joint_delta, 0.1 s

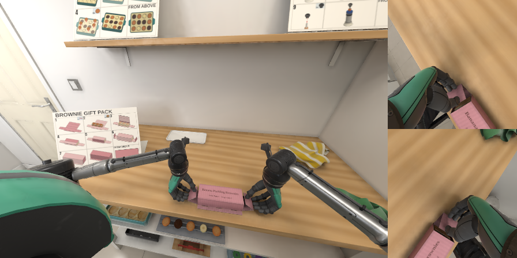R joints 58 25 -68 93 59 -98 130, 445 -15 38, -21 55 -81, 28 -76 -59, 19, tips 15 31 124, 21 64 126, 4 66 126, -12 63 122, -28 65 109. L joints 29 62 -43 124 62 -95 158, 366 212 38, 18 -56 -81, 26 -77 59, 19, tips 15 -31 125, 21 -64 126, 4 -66 126, -13 -63 122, -27 -65 109. Torso joints 336. Base. Head 28 30. Camera 99 43 534, 74 41 -53, 47 -88 -2

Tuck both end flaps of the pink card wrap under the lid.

R497500511502512505498497t500500500i500499500m500495499r500500500l500500500 L494508513508514521498496t500500500i500502499m500505498r500500500l499500500 B500500500 E499500
